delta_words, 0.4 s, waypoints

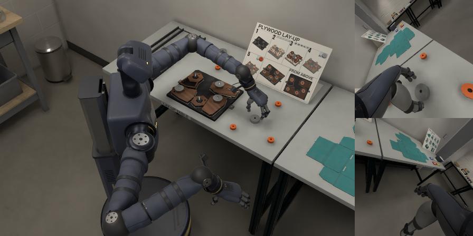R 140 1195 719, 0 100 0, 100 0 8, 96, tips 15 -12 123, 21 106 124, 4 106 125, -13 107 122, -28 104 102. L 332 1298 1272, 0 100 0, -77 0 63, 62, tips 15 -8 125, 24 -85 126, 6 -85 126, -10 -40 66, -22 -39 60. Base. Camera 1351, -3 72 69, 100 4 0

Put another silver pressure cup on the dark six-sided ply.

R right 0t500500500i500500500r500500500 L left 1 down 37 tipaway 0 open 1t500501500i500500500m500500500r500500500l500500499 B500500500
